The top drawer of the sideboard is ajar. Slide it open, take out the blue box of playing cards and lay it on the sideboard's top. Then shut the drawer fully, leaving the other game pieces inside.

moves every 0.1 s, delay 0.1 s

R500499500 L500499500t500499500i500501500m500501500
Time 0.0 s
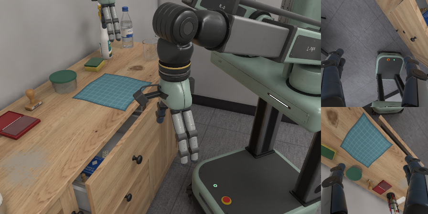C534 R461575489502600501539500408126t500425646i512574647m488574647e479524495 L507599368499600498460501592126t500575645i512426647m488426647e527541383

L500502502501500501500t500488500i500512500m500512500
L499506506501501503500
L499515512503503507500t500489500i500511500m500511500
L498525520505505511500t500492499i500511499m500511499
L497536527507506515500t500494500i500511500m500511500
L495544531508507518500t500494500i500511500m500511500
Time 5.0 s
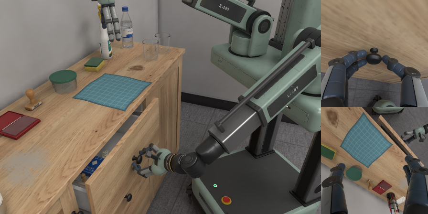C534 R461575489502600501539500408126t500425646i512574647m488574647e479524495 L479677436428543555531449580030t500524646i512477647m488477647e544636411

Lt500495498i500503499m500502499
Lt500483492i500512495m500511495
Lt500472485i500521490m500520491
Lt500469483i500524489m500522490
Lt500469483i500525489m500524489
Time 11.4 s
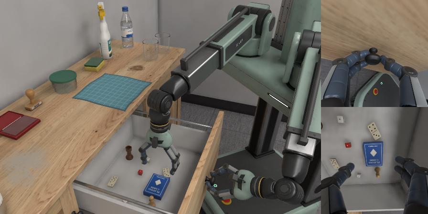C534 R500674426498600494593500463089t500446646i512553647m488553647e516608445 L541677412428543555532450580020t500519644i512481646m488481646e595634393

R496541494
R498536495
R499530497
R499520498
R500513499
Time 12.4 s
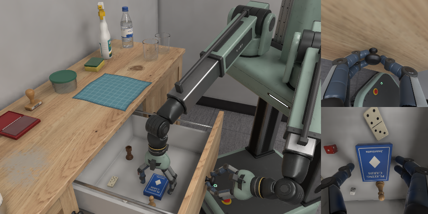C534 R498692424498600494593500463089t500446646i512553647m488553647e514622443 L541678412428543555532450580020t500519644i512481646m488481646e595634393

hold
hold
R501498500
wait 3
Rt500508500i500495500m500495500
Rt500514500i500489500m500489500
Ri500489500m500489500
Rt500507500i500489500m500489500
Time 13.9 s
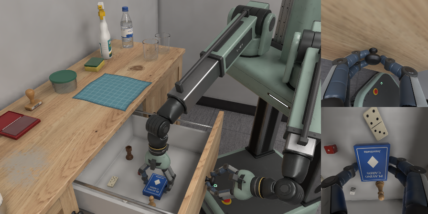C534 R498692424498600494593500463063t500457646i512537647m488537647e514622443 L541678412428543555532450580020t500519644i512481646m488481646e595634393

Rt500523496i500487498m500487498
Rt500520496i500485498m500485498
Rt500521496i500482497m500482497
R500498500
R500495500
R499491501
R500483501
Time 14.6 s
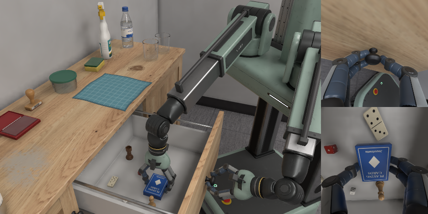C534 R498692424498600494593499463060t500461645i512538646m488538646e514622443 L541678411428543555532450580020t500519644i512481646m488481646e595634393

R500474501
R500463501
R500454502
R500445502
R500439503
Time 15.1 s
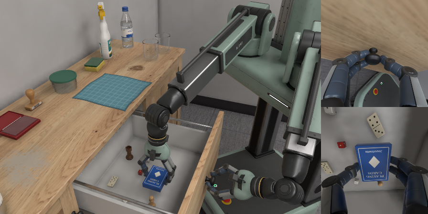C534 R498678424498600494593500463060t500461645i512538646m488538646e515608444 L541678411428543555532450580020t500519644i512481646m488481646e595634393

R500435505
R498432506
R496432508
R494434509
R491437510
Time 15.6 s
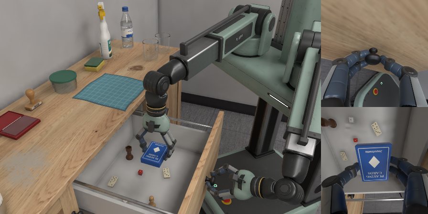C534 R497652426498600493593500463060t500461645i512538646m488538646e515589446 L541678411428543555532450580020t500519644i512481646m488481646e595634393

R487440510
R480449512
R472459515
R461473518
R451484522
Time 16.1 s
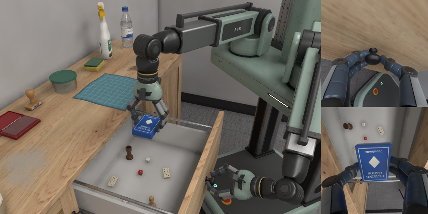C534 R491628431498600494593499463060t500461645i512538646m488538646e509569450 L541678412428543555532450580020t500519644i512481646m488481646e595634393

R444493523
R440496524500500501500
R438498525
R439500526
R443502524
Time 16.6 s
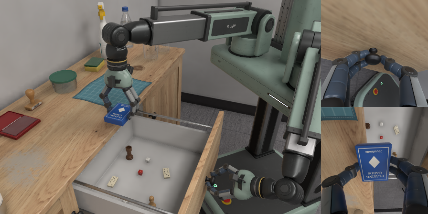C534 R467624441498600494593499463060t500461645i512538646m488538646e488565457 L541678412428543555532450580020t500519644i512481646m488481646e595634393

R449505521
R460510516
R471515511
R484518507
R493518503
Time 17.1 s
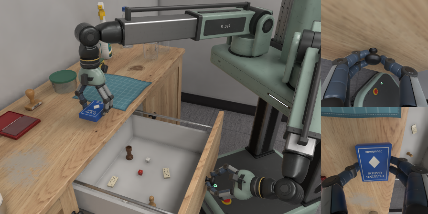C534 R446628450498600494593500463060t500461645i512538646m488538646e468568464 L541678412428543555532450580020t500519644i512481646m488481646e595634393

R498515501
R500511500
R501505500
hold
hold
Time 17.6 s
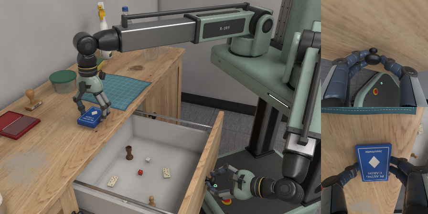C534 R444635451498600494593500463060t500461645i512538646m488538646e467574464 L541678412428543555532450580020t500519644i512481646m488481646e595634393

hold
R500500500
R500502500
R500504500
R500505500
R501506500
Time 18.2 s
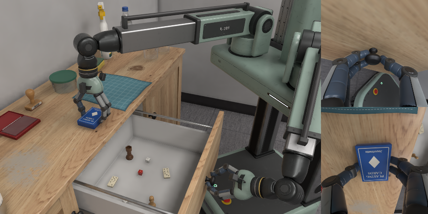C534 R444636451497600494593500463060t500461645i512538646m488538646e467575464 L541678412428543555532450580020t500519644i512481646m488481646e595634393

R500499500 L500499500500500500500
R501498500
hold
hold
L501499499
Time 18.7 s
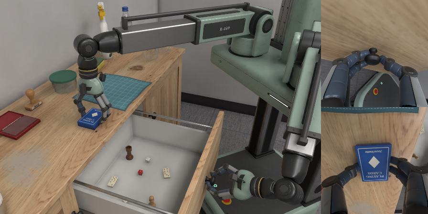C534 R444636451497600494593500463060t500461645i512538646m488538646e467575464 L541678412429543556533450580019t500518644i512482646m488481646e595634393

hold
Rt500520496i500484498m500484498
Rt500510498i500492499m500492499 L499499499
Rt500499500i500501500m500501500 L495498501
Rt500497500i500502500m500502500 L486498504
Rt500496500i500504500m500504500 L476498508
R499498501t500489500i500511500m500512500 L462498514i500521492
R499497501t500484500i500515500m500516500 L452497518t500471485i500519494
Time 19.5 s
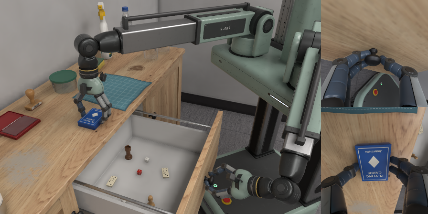C534 R445636451497600494593500463065t500457645i512540646m488540646e467575464 L538678413429543556532449580017t500518644i512484644m488484645e593634394

R500490501t500488500m500513500 L444496522
R500481501t500494500m500507500 L440496525i500516496m500519492
R502468500m500502500 L438496525
R505456499 L437496525
R508450499 L437496525
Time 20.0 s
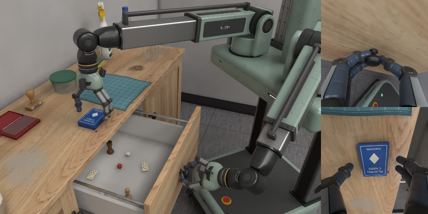C534 R445630451497600494593500463094t500444646i512555647m488555647e467570464 L516678422429543555531449580015t500517644i512485643m488485645e576635401

R509448499 L437496525
R508455500 L438496524
R506465500 L437496524m500520491
R504478500 L440495523
L444496522i500515497
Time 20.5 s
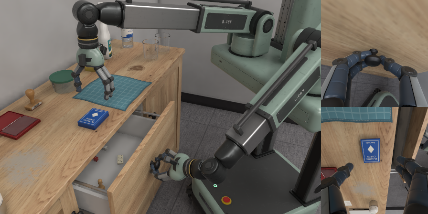C534 R448610450497600494593500463094t500444646i512555646m488555647e470553464 L491678432429543555531449580015t500517644i512486643m488485645e554636408

R500496500 L451496519
L458495515
L466495512
L472495510
L476496508
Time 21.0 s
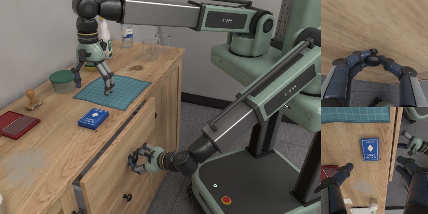C534 R448608450497600494593500463094t500444646i512555646m488555647e470551464 L472678440429543555531449580015t500517644i512486643m488485645e538637413

L478496507
L480496506i500514498m500520490
L483497505
L486497504
L489497502
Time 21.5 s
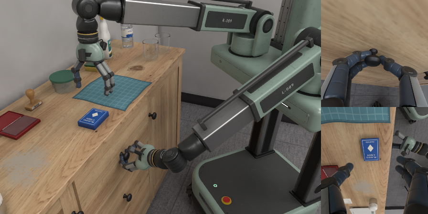C534 R448608450497600494593500463094t500444646i512555646m488555647e470551464 L465678443428543555531449580014t500517644i512486643m488485645e531638415

L492497501
hold
Li500517494m500519491
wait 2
Lt500473486i500516495m500518492
L496496500t500487495i500508499m500509497
L497496499t500501500i500500501m500499500
L498496499t500502500i500498501m500497500
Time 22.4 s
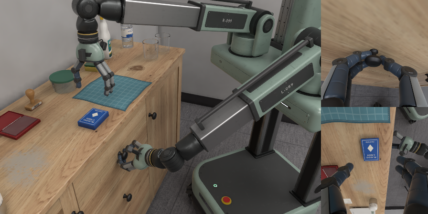C534 R448608450497600494593500463094t500444646i512555646m488555647e470551464 L463678444428543555531449580014t500517644i512487642m488486645e530638416

L500495498t500504500i500495501m500496500
L504494496t500512500i500485503m500485500
L509492492t500527500i500467504m500471500
L518489486t500522501i500462503m500469500
L527487482t500514501i500477502m500482501
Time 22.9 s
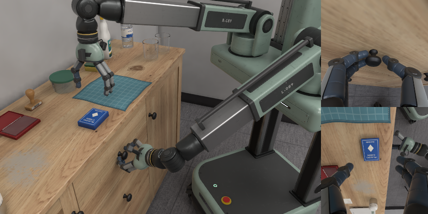C534 R448608450497600494593500463094t500444646i512555646m488555647e470551464 L464677443428543555532449580040t500530645i512474645m488472646e530637415

L534483478i500495500m500496500
L538482475i500505500
L537482474m500504500
L534483476
L526486481
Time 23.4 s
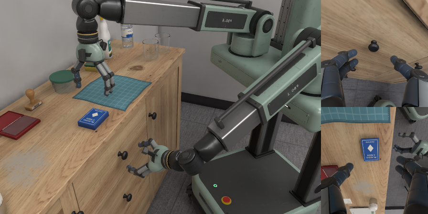C534 R448608450497600494593500463094t500444646i512555646m488555647e470551464 L478671433428543555532450580071t500544646i512455646m488456646e543631408

L518491487
L509495494
hold
hold
L500499500
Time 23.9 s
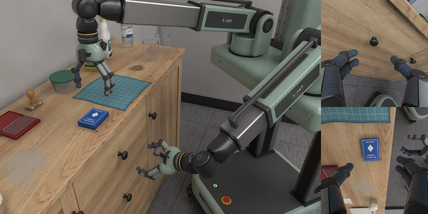C534 R448608450497600494593500463094t500444646i512555646m488555647e470551464 L486667427428543555532450580070t500544646i512456646m488457646e550627404

hold
hold
hold
hold
hold
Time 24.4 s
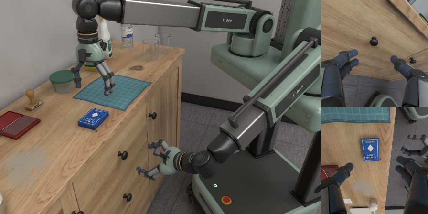C534 R448608450497600494593500463094t500444646i512555646m488555647e470551464 L486667427428543555532450580070t500544646i512456646m488457646e550627403

hold
hold
hold
hold
hold
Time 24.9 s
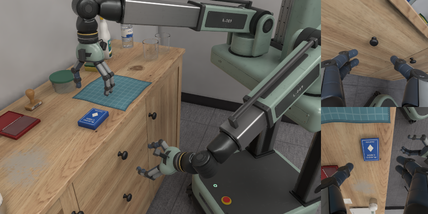C534 R448608450497600494593500463094t500444646i512555646m488555647e470551464 L486667427428543555532450580070t500544646i512456646m488457646e550627403

done
